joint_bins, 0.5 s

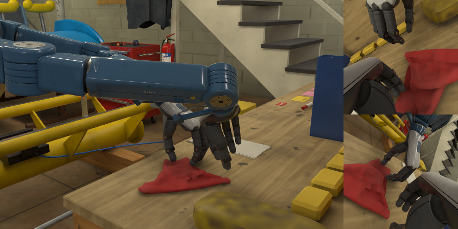R joints 82 41 -84 35 129 -78 -110, 921 -478 952, 30 6 -95, -3 100 5, 40, tips 22 36 176, 30 97 178, 6 97 178, -17 98 173, -39 101 155. L joints 76 -7 -87 57 52 -56 43, 838 -299 881, 0 -2 -100, -87 50 -1, 49, tips 20 -28 176, 29 -99 178, 6 -98 178, -17 -97 173, -39 -103 155. Torso joints 381. Camera 681 -1382 1345, 10 96 -28, 99 -11 -1

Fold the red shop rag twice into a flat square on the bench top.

128 128 128 128 128 128 128 76 128 128 128 128 128 128 128 128 128 128 128 128 128 128 128 128 128 128 128 128 128 128 48 128 126 128 128 134 128 128 134 128 128 136 128 128 134 128 128
